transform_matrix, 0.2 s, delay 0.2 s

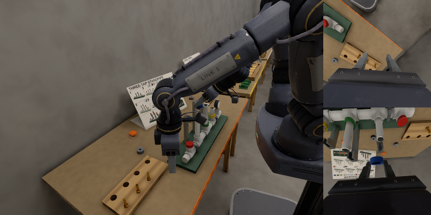R 445 56 268, 69 -9 -71, 12 99 0, 37. L 441 422 240, 0 0 -100, -36 93 0, 55. Base. Camera 281 785 628, 39 -80 -45, -91 -40 -9
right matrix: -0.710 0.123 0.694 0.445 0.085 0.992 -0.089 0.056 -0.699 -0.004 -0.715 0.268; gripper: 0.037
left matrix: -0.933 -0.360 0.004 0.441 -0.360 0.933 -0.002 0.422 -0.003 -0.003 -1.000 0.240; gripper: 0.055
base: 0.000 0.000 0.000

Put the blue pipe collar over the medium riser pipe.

right matrix: -0.697 0.175 0.696 0.443 0.121 0.985 -0.125 0.074 -0.707 -0.003 -0.707 0.207; gripper: 0.028
left matrix: -0.933 -0.360 0.004 0.440 -0.360 0.933 -0.002 0.421 -0.003 -0.003 -1.000 0.241
base: 0.000 0.000 0.001
